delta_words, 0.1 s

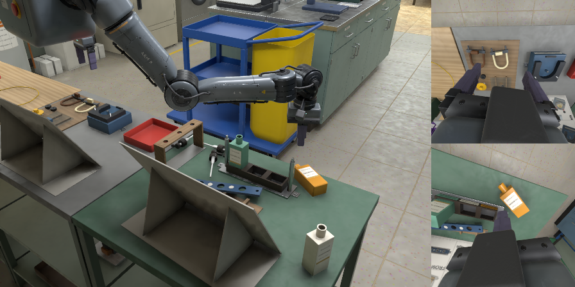R 262 631 1026, 2 100 -3, 99 -2 -14, 0. L -561 574 1589, 0 100 0, 69 0 -73, 94. Base. Camera 782, -1 53 85, 100 1 0

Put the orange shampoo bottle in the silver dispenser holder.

R right 3 down 23 away 12 tipnear 9 ccw 9 tipright 2 open 40 L right 0 B500500500
